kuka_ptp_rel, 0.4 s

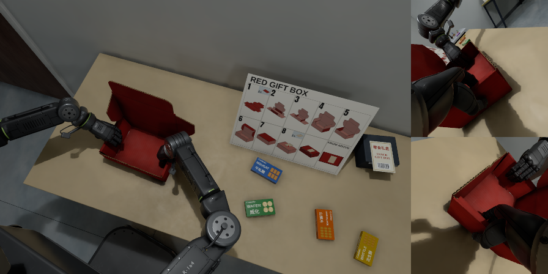R joints 74 21 -88 80 88 -68 -42, 510 -23 23, 5 -30 -95, -13 94 -30, 5, tips 14 32 103, 21 50 104, 2 50 105, -10 49 101, -23 49 91. L joints 53 62 -66 100 107 -58 -59, 462 215 41, 1 -7 -100, -13 99 -7, 17, tips 13 -26 102, 17 -56 104, 3 -57 104, -10 -56 102, -23 -58 92. Torso joints 662. Base. Camera 287 -288 1027, 34 19 -92, 48 -88 0

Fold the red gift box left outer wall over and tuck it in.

R: PTP_REL {A1 0.05, A2 0.11, A3 0.01, A4 0.29, A5 -0.06, A6 -0.01, A7 0.18}
R: GRIP(0.1)
R: SET_index({index_x -0.2, index_y 2.3, index_z 1.8})
R: SET_ring({ring_x 0.6, ring_y -1.3, ring_z 0.2})
L: PTP_REL {A1 -0.86, A2 0.62, A3 0.82, A4 0.08, A5 1.79, A6 0.85, A7 -1.25}
L: GRIP(0.7)
L: SET_thumb({thumb_x 1.0, thumb_y -4.2, thumb_z -2.4})
L: SET_index({index_x 0.4, index_y 6.0, index_z -1.7})
L: SET_middle({middle_x -0.1, middle_y 6.1, middle_z -1.1})
L: SET_ring({ring_x -0.2, ring_y 1.1, ring_z -0.3})
L: SET_little({little_x -0.1, little_y 4.3, little_z 0.0})
